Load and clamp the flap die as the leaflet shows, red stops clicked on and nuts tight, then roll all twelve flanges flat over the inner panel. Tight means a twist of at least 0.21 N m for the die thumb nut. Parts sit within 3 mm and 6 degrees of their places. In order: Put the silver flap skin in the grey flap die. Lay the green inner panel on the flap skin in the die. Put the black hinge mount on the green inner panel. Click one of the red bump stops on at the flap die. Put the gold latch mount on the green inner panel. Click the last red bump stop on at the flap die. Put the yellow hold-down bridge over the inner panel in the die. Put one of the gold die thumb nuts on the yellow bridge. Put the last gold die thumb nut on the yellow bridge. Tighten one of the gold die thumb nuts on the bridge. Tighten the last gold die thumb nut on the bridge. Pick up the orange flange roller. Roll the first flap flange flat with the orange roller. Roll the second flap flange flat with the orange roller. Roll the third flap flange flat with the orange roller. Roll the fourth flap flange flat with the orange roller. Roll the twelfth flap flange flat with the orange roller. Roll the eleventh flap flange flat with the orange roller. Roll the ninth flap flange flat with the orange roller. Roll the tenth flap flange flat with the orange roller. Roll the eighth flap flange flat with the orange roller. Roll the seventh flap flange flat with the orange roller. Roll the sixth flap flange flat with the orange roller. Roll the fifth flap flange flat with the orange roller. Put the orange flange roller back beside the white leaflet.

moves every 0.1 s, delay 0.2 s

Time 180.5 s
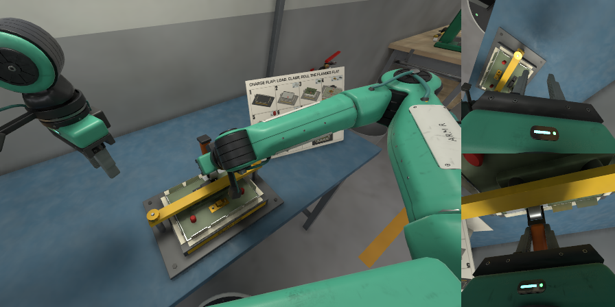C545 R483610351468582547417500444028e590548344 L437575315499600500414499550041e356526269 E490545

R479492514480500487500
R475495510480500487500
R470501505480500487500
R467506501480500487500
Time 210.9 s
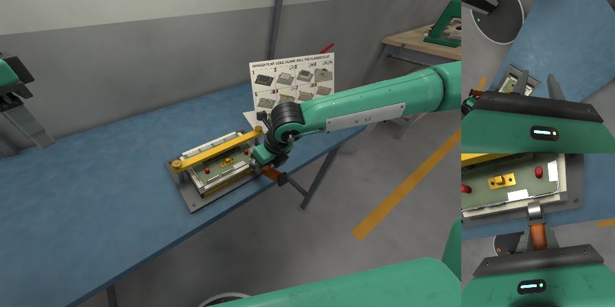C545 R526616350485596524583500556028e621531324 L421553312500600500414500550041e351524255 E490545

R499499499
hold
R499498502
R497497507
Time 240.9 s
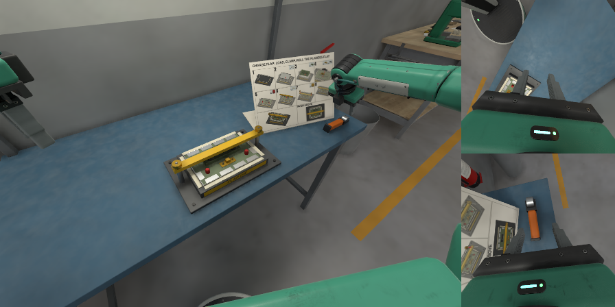C545 R619605423546584528553499415059e628541321 L421553312499600500414499550041e351524255 E490545

done
